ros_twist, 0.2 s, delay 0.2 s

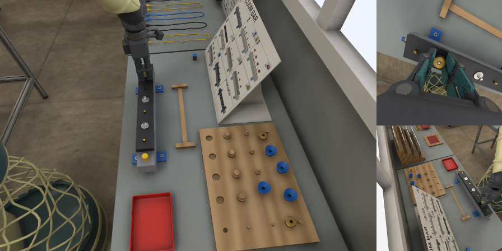R 703 -39 102, 0 1 -100, -36 -93 -1, 25. Camera 485 -692 668, 31 52 -80, 84 -54 -3

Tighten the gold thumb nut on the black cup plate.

twist: {linear: {x: 0.001, y: -0.005, z: -0.001}, angular: {x: 0.02, y: 0.00, z: 0.39}}
gripper: {position: 0.019}
